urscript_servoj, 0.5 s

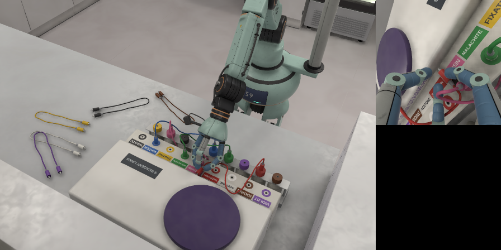R joints -8 33 88 -35 10 -141, 716 72 150, 70 0 -72, -72 0 -70, 24, tips 0 -20 147, 17 10 146, -18 10 147. Torso joints 298. Base. Camera 1360 392 1027, -62 -35 -70, -50 86 1
servoj([-0.1310, 0.5768, 1.5432, -0.6104, 0.1783, -2.4573])
rq_move(211)
set_thumb([0.000, -0.020, 0.147])
set_index([0.017, 0.010, 0.146])
set_middle([-0.018, 0.010, 0.147])
set_torso([0.298])
set_base([0.000, 0.000, 0.0000])

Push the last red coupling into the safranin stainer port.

servoj([-0.1300, 0.5976, 1.5462, -0.6886, 0.1592, -2.3785])
rq_move(212)
set_base([0.000, 0.000, -0.0003])
